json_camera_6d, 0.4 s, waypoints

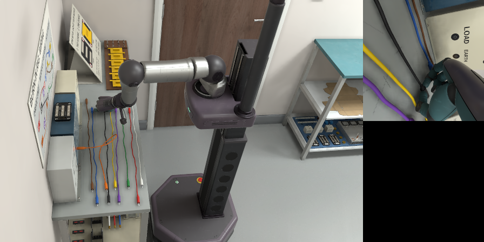R -398 -54 1894, -20 15 97, -98 4 -21, 1, tips 17 35 105, 18 58 107, 7 43 67, -10 40 59, -21 40 54. Base. Camera 1295, 11 -72 -68
{"arm": {"position": [-0.398, -0.054, 1.894], "rotation": [0.071, 0.988, -0.137, -0.977, 0.041, -0.208], "gripper": 0.001, "thumb": [0.017, 0.035, 0.105], "index": [0.018, 0.058, 0.107], "middle": [0.007, 0.043, 0.067], "ring": [-0.010, 0.040, 0.059], "little": [-0.021, 0.040, 0.054]}, "base": [0.000, 0.000, 0.000]}

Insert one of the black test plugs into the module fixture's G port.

{"arm": {"position": [-0.393, -0.070, 1.874], "rotation": [0.150, 0.980, -0.129, -0.954, 0.109, -0.279], "gripper": 0.000, "thumb": [0.018, 0.043, 0.102], "index": [0.020, 0.049, 0.103], "middle": [0.007, 0.044, 0.063], "ring": [-0.011, 0.042, 0.056], "little": [-0.021, 0.041, 0.052]}, "base": [0.000, 0.000, 0.000]}
